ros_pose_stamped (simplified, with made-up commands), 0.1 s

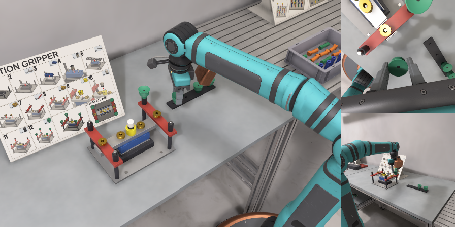R 527 93 170, 1 -1 -100, 90 -43 1, 38. Base. Camera -172 696 1031, 54 -45 -72, -60 -80 4
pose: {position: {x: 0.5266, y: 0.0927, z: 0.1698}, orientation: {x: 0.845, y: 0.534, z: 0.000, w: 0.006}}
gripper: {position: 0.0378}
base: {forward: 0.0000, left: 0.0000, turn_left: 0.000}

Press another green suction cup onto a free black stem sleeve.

pose: {position: {x: 0.4852, y: 0.1439, z: 0.1889}, orientation: {x: 0.841, y: 0.541, z: 0.001, w: 0.000}}
gripper: {position: 0.0230}
